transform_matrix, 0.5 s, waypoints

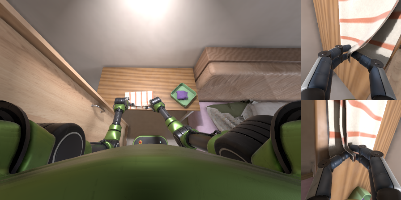R 497 -13 802, 61 21 -77, 73 24 64, 0, tips 0 -6 141, 12 7 144, -12 6 144. L 508 223 844, 71 0 -71, -71 1 -71, 0, tips 0 5 141, 12 -7 144, -12 -7 144. Base. Head 0 66. Camera 92 1 1789, 41 0 -91, 0 -100 0
right matrix: -0.318 0.727 0.608 0.497 0.948 0.241 0.208 -0.013 0.005 0.643 -0.766 0.802; gripper: 0.000; thumb: 0.000 -0.006 0.141; index: 0.012 0.007 0.144; middle: -0.012 0.006 0.144
left matrix: -0.007 -0.707 0.707 0.508 -1.000 0.010 0.000 0.223 -0.007 -0.707 -0.707 0.844; gripper: 0.000; thumb: 0.000 0.005 0.141; index: 0.012 -0.007 0.144; middle: -0.012 -0.007 0.144
base: 0.000 0.000 0.000
head: 0.000 1.152

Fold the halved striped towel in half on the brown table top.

right matrix: -0.269 0.735 0.623 0.498 0.963 0.208 0.172 -0.013 -0.003 0.646 -0.763 0.828; thumb: 0.000 0.009 0.133; index: 0.012 -0.005 0.139; middle: -0.012 -0.006 0.138
left matrix: -0.007 -0.708 0.706 0.507 -1.000 0.003 -0.006 0.223 0.002 -0.706 -0.708 0.851; thumb: 0.000 -0.010 0.133; index: 0.012 0.005 0.138; middle: -0.012 0.006 0.138
head: 0.001 1.151
